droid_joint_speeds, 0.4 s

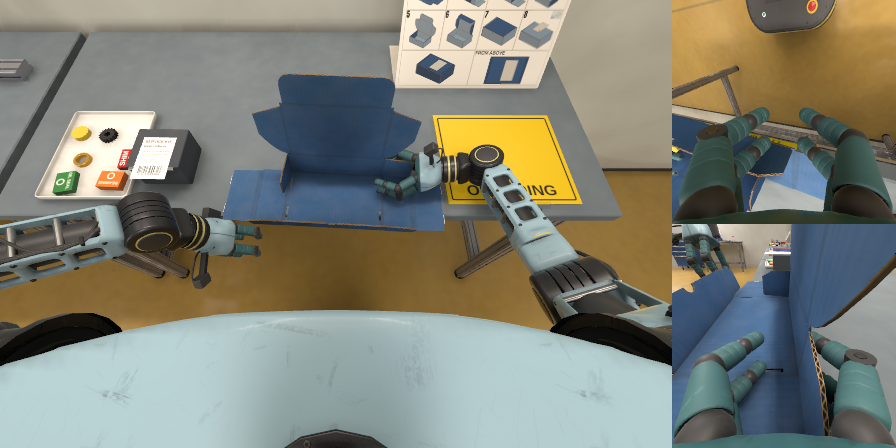R joints 20 26 -24 65 108 -74 -10, 490 -109 850, 8 95 -30, 100 -8 3, 40, tips 19 -28 131, 19 28 131, -19 28 131, -19 -28 131. L joints 35 80 -75 135 54 -47 -33, 315 191 850, 18 -35 -92, 9 94 -34, 30, tips 19 23 131, 19 -23 131, -19 -23 131, -19 23 131. Torso joints 742. Base. Head 0 66. Camera 109 1 1419, 41 0 -91, 0 -100 0

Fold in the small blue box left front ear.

[0.00, 0.00, 0.00, 0.00, 0.00, 0.00, 0.00, 0.78, 0.000, 0.000, 0.000, 0.000, 0.000, 0.000, 0.000, 0.000, 0.000, 0.000, 0.000, 0.000, 0.14, -0.17, 0.08, -0.26, 0.29, -0.08, -0.30, 0.73, 0.000, 0.000, 0.000, 0.000, 0.000, 0.000, 0.000, 0.000, 0.000, 0.000, 0.000, 0.000, 0.000, 0.000, 0.000, 0.000, 0.00, 0.00]
